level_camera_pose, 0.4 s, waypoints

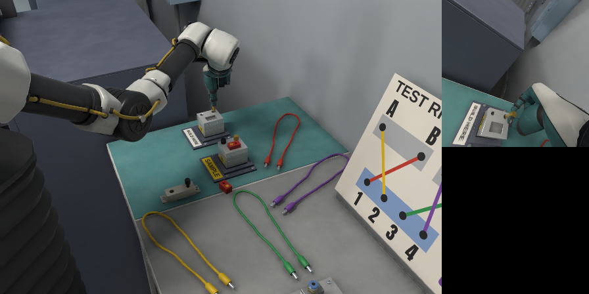R -41 613 1025, 0 100 0, -15 0 99, 3, tips 15 33 124, 16 57 126, 7 45 63, -10 43 56, -22 42 51. Base. Camera 717, -2 61 79, 100 3 0
R490653506500600500485500599003t500500500i500500500m500500500r500500500l500500500 B500500500

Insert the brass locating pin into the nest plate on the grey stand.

R490655506500600500485500599000t501511497i502490497
